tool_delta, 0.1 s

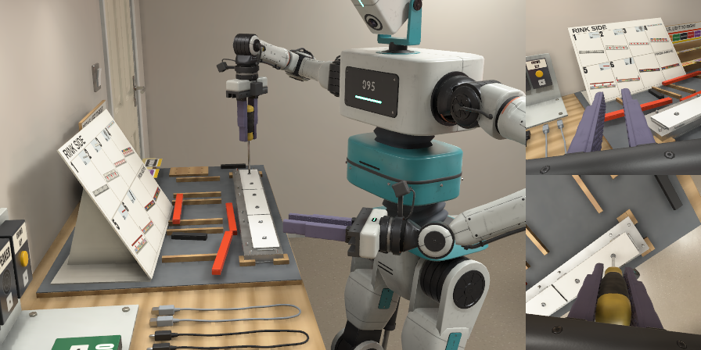R -48 379 1692, 0 100 1, 63 0 78, 29. L 50 401 1044, -94 0 34, 34 0 94, 24. Base. Camera 531, 0 28 96, 100 1 0

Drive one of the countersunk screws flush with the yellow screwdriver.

R499500508500499520490 L500500501500500500500 B500500500
